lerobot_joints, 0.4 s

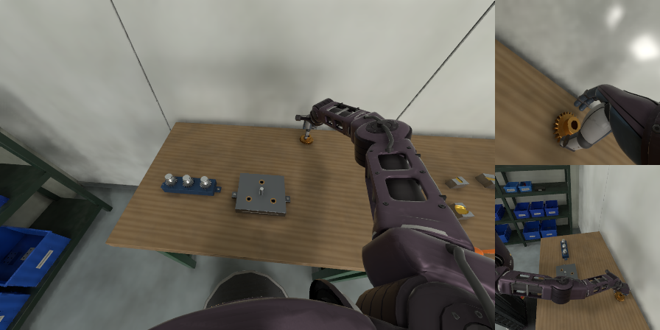R joints 85 35 -113 40 86 -37 35, 682 -362 56, 0 0 -100, 94 -34 0, 55, tips 12 5 105, 20 73 105, 5 73 105, -8 34 55, -18 33 50. Torso joints 688. Base. Head -8 51. Camera 127 -13 554, 62 -8 -78, -14 -99 0
{"j1.pos": 84.8, "j2.pos": 35.4, "j3.pos": -113.0, "j4.pos": 39.6, "j5.pos": 85.9, "j6.pos": -37.1, "j7.pos": 35.4, "grip.pos": 68, "thumb_x.pos": 12.4, "thumb_y.pos": 5.4, "thumb_z.pos": 104.7, "index_x.pos": 19.7, "index_y.pos": 72.6, "index_z.pos": 105.4, "middle_x.pos": 5.4, "middle_y.pos": 72.5, "middle_z.pos": 105.2, "ring_x.pos": -8.1, "ring_y.pos": 33.8, "ring_z.pos": 55.4, "little_x.pos": -18.2, "little_y.pos": 33.1, "little_z.pos": 49.9, "t1.pos": 688.2, "forward.pos": 0.0, "left.pos": 0.0, "turn_left.pos": 0.0, "pan.pos": -7.9, "tilt.pos": 51.0}

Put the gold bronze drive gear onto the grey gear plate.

{"j1.pos": 83.3, "j2.pos": 34.9, "j3.pos": -111.2, "j4.pos": 36.0, "j5.pos": 88.1, "j6.pos": -36.8, "j7.pos": 31.0, "grip.pos": 57, "thumb_x.pos": 12.9, "thumb_y.pos": 8.3, "thumb_z.pos": 104.7, "index_x.pos": 20.6, "index_y.pos": 70.9, "index_z.pos": 105.4, "middle_x.pos": 5.4, "middle_y.pos": 71.3, "middle_z.pos": 105.3, "ring_x.pos": -8.3, "ring_y.pos": 33.7, "ring_z.pos": 56.0, "little_x.pos": -17.6, "little_y.pos": 33.1, "little_z.pos": 50.5, "t1.pos": 688.2, "forward.pos": 0.0, "left.pos": 0.0, "turn_left.pos": 0.0, "pan.pos": -7.9, "tilt.pos": 51.0}
